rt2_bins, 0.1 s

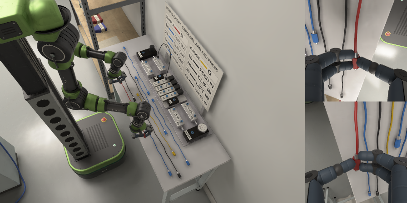R 318 -412 849, 25 -14 -96, 96 -5 26, 4, tips 0 -10 127, 12 12 131, -12 11 131. L 331 27 850, 23 15 -96, -97 -4 -24, 3, tips 0 9 127, 12 -11 131, -12 -11 131. Base. Camera 108 -947 2105, 24 49 -84, 90 -43 0

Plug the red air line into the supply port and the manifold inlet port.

0 137 141 136 141 117 126 255 128 128 128 128 128 128 128 128 128 135 135 137 117 120 135 255 128 128 128 128 129 127 128 129 127 128 128 128
